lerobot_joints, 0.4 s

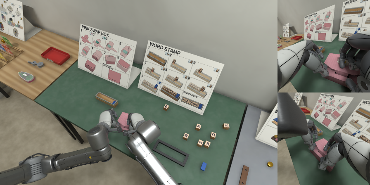R joints 31 29 -44 112 38 -64 44, 588 -14 60, -14 38 -91, 91 42 3, 14, tips 16 30 122, 18 72 123, 7 47 80, -11 43 71. L joints 24 14 -50 106 -24 -91 99, 613 58 55, 40 -20 -90, -76 -62 -20, 13, tips 16 -30 123, 18 -72 123, 7 -47 80, -11 -43 71. Torso joints 701. Base. Camera 220 -265 918, 55 26 -79, 36 -93 -6
{"right_j1.pos": 30.6, "right_j2.pos": 29.3, "right_j3.pos": -43.7, "right_j4.pos": 111.9, "right_j5.pos": 37.9, "right_j6.pos": -63.6, "right_j7.pos": 44.3, "right_grip.pos": 13, "right_thumb_x.pos": 16.3, "right_thumb_y.pos": 29.6, "right_thumb_z.pos": 121.6, "right_index_x.pos": 17.6, "right_index_y.pos": 72.1, "right_index_z.pos": 123.4, "right_middle_x.pos": 6.9, "right_middle_y.pos": 46.7, "right_middle_z.pos": 80.3, "right_ring_x.pos": -10.7, "right_ring_y.pos": 43.3, "right_ring_z.pos": 71.3, "left_j1.pos": 23.7, "left_j2.pos": 13.9, "left_j3.pos": -50.4, "left_j4.pos": 105.7, "left_j5.pos": -23.6, "left_j6.pos": -90.9, "left_j7.pos": 98.9, "left_grip.pos": 13, "left_thumb_x.pos": 16.2, "left_thumb_y.pos": -29.9, "left_thumb_z.pos": 123.3, "left_index_x.pos": 17.6, "left_index_y.pos": -72.0, "left_index_z.pos": 123.3, "left_middle_x.pos": 6.6, "left_middle_y.pos": -46.8, "left_middle_z.pos": 80.0, "left_ring_x.pos": -10.6, "left_ring_y.pos": -43.2, "left_ring_z.pos": 71.4, "t1.pos": 701.1, "forward.pos": 0.0, "left.pos": 0.0, "turn_left.pos": 0.0}

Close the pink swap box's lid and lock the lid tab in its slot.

{"right_j1.pos": 31.5, "right_j2.pos": 29.0, "right_j3.pos": -44.3, "right_j4.pos": 110.4, "right_j5.pos": 39.6, "right_j6.pos": -65.2, "right_j7.pos": 44.5, "right_grip.pos": 13, "right_thumb_x.pos": 16.3, "right_thumb_y.pos": 29.1, "right_thumb_z.pos": 122.1, "right_index_x.pos": 17.6, "right_index_y.pos": 71.9, "right_index_z.pos": 123.9, "right_middle_x.pos": 6.9, "right_middle_y.pos": 47.1, "right_middle_z.pos": 79.8, "right_ring_x.pos": -10.7, "right_ring_y.pos": 43.3, "right_ring_z.pos": 71.4, "left_j1.pos": 21.4, "left_j2.pos": 17.1, "left_j3.pos": -48.5, "left_j4.pos": 116.3, "left_j5.pos": -23.5, "left_j6.pos": -96.4, "left_j7.pos": 94.6, "left_grip.pos": 13, "left_thumb_x.pos": 16.2, "left_thumb_y.pos": -30.4, "left_thumb_z.pos": 122.8, "left_index_x.pos": 17.4, "left_index_y.pos": -71.7, "left_index_z.pos": 123.3, "left_middle_x.pos": 6.6, "left_middle_y.pos": -47.2, "left_middle_z.pos": 80.0, "left_ring_x.pos": -10.6, "left_ring_y.pos": -43.6, "left_ring_z.pos": 71.5, "t1.pos": 700.6, "forward.pos": 0.0, "left.pos": 0.1, "turn_left.pos": 0.0}
